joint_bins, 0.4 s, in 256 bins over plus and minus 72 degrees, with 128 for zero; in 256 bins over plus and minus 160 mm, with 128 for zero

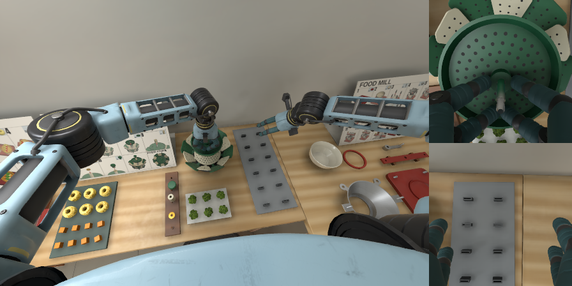R joints 98 72 -123 114 -121 49 -37, 495 -320 174, 42 2 -91, 4 -100 0, 112, tips 18 -66 131, 19 65 131, -19 65 132, -19 -65 131. L joints 77 5 -98 73 -100 77 -28, 472 -34 146, 1 1 -100, -13 -99 -1, 18, tips 19 18 131, 19 -17 130, -19 -8 127, -19 7 127. Torso joints 836. Base. Head -9 57. Camera 123 -13 702, 53 -8 -84, -15 -99 0

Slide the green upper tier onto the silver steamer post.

128 128 128 128 128 128 128 255 128 128 128 128 128 128 128 128 128 128 128 128 127 127 127 127 127 127 128 8 128 128 128 128 128 128 128 128 128 128 128 128 128 128 128 128 128 128
